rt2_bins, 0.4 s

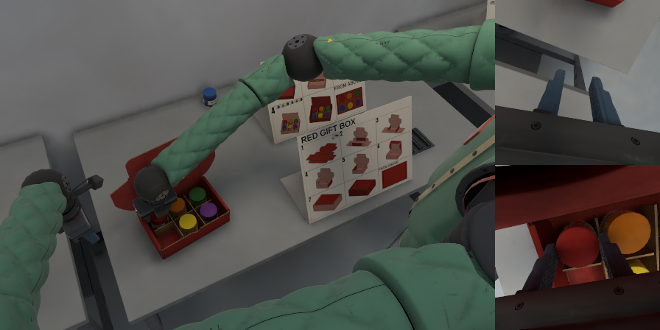R 760 239 73, 19 -7 -98, -31 -95 0, 52. L 774 423 217, -4 -13 -99, -95 31 0, 32. Base. Camera 227 562 1076, 34 -50 -80, -80 -60 4

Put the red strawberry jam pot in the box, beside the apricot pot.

0 128 128 121 128 128 128 157 128 128 128 128 128 128 180 128 128 128
